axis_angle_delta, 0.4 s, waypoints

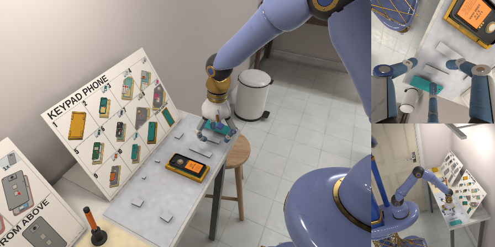R 497 -99 860, 0 0 -100, 100 0 0, 63, tips 0 -44 145, 32 18 141, -32 18 141. Base. Camera 264 512 1467, 37 -66 -65, -88 -48 -1

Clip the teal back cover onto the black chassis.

position: -0.2 -8.3 -1.6; rotation: 0.18 -0.54 -0.82 0.7; gripper: 6.0; thumb: 0.0 0.5 -0.4; index: 0.1 0.1 -0.1; middle: -0.1 0.1 -0.1
base: 0.0 0.0 0.0
